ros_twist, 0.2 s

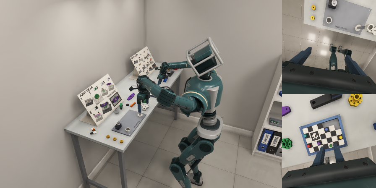R 506 -360 100, 26 -2 -96, -5 -100 0, 29. L 376 277 265, 0 0 -100, 0 -100 0, 110. Base. Camera -148 1341 1096, 39 -76 -52, -90 -44 -3

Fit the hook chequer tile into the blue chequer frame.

right_twist: {linear: {x: 0.009, y: 0.012, z: 0.018}, angular: {x: -0.07, y: 0.35, z: 1.78}}
right_gripper: {position: 0.029}
left_twist: {linear: {x: 0.000, y: 0.000, z: 0.000}, angular: {x: 0.00, y: 0.00, z: 0.00}}
left_gripper: {position: 0.110}
cmd_vel: {linear: {x: 0.000, y: 0.000}, angular: {z: 0.00}}
